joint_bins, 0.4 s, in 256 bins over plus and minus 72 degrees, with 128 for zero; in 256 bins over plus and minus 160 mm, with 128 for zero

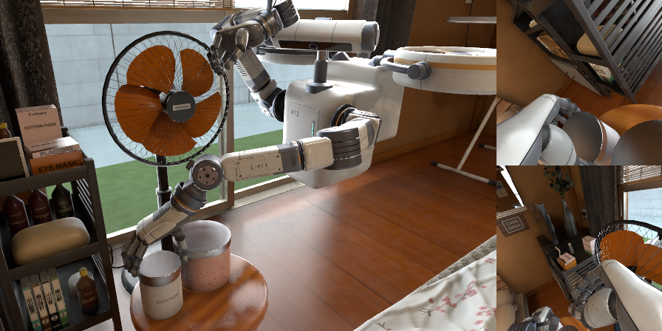R joints 146 16 -81 100 -94 103 -32, 389 32 779, 61 47 -64, 64 -77 4, 8, tips 15 35 124, 21 58 125, 4 58 125, -13 59 122, -27 61 109. L joints 100 32 -109 64 95 -45 12, 625 158 415, 1 2 -100, -93 36 0, 83, tips 15 1 124, 21 -96 125, 4 -98 125, -13 -93 122, -28 -93 108. Torso joints 8. Camera 829 762 885, -53 -75 -39, -82 57 1

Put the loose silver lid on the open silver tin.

128 128 128 128 128 128 128 21 128 128 128 128 128 128 128 128 128 128 128 128 128 128 128 127 127 129 126 130 127 126 182 128 130 128 128 127 128 128 127 128 128 128 128 128 128 128 128
